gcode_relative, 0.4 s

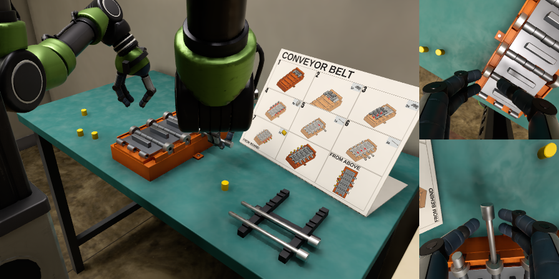R 490 101 908, 0 1 -100, -100 2 0, 26, tips 0 -22 145, 12 21 147, -12 21 147. L 373 322 995, 6 14 -99, 44 -89 -10, 21, tips 0 20 145, 12 -19 146, -12 -19 146. Base. Camera -155 -415 1379, 65 57 -50, 66 -75 0

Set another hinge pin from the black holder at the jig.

T1 G91 G1 X3.9 Y-33.6 Z0.1 A0.0 B0.0 C0.0 S23.4
T1 M100 (thumb) 0.0 3.0 -0.1
T1 M100 (index) 0.0 -2.5 0.0
T1 M100 (middle) 0.0 -1.3 0.0
T2 G91 G1 X-0.1 Y-0.8 Z0.3 A0.0 B0.0 C0.0 S21.3
